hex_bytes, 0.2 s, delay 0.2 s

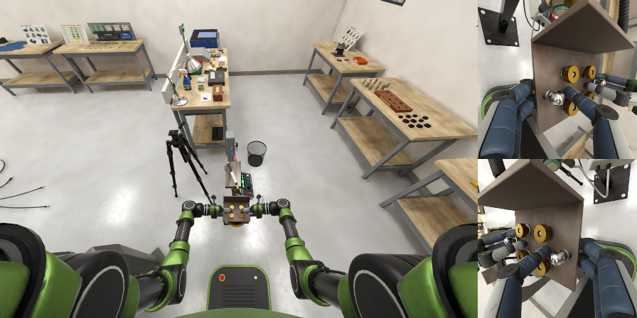R 37 938 333, -61 78 13, 79 61 7, 25, tips 0 -18 146, 12 27 149, -12 20 147. L -63 934 333, 60 78 18, 79 -61 -6, 24, tips 0 18 145, 12 -27 148, -12 -20 147. Base. Head 0 52. Camera 1024, 0 79 62, 100 0 0

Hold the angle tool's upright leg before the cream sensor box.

800800800800800800EE880080080080080080080082F818800800800800800800F038008008008008008008007D980F800800800800800
